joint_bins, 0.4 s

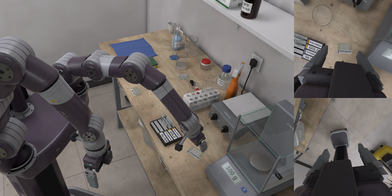R joints -15 6 21 125 0 28 15, 330 -118 217, 0 0 -100, 0 -100 0, 94. L joints -6 69 -4 72 143 -41 -91, 611 218 91, 16 38 -91, 82 -56 -9, 94. Torso joints 855. Base. Camera 636 -547 1004, -23 71 -67, 95 31 0

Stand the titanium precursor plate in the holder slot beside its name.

128 128 128 128 128 128 128 255 129 152 127 103 140 127 150 254 128 128 128 128
